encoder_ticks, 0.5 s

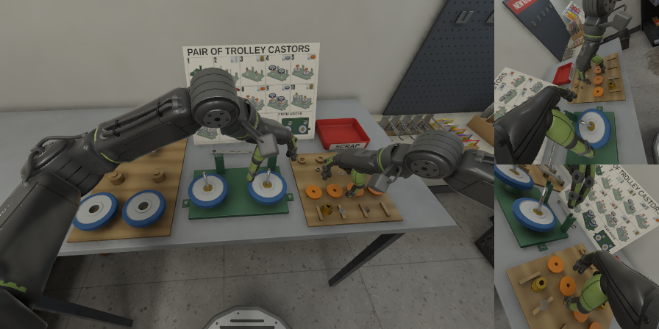R joints 55 72 -59 124 69 -56 17, 431 -240 44, 2 1 -100, 83 56 2, 56, tips 15 11 125, 24 82 125, 7 83 126, -10 40 66, -21 39 60. L joints 75 20 -64 113 66 -80 30, 413 -57 137, -1 -3 -100, -56 83 -2, 96, tips 15 11 123, 24 -105 124, 7 -106 125, -10 -41 66, -22 -39 60. Torso joints 380. Base. Head 0 48. Camera 101 -2 489, 67 0 -75, 0 -100 0
2672,2872,1379,3457,2837,1406,2244,56,15,11,125,24,82,125,7,83,126,-10,40,66,-21,39,60,2905,2281,1320,3328,2800,1135,2391,96,15,11,123,24,-105,124,7,-106,125,-10,-41,66,-22,-39,60,380,0,0,2048,2049,2595

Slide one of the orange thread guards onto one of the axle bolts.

2639,2865,1361,3450,2792,1437,2253,44,15,17,125,24,77,125,7,77,126,-10,40,66,-21,39,59,2885,2374,1312,3363,2673,1079,2596,49,15,-17,124,24,-77,125,6,-80,125,-10,-41,67,-21,-39,60,381,0,0,2048,2051,2594
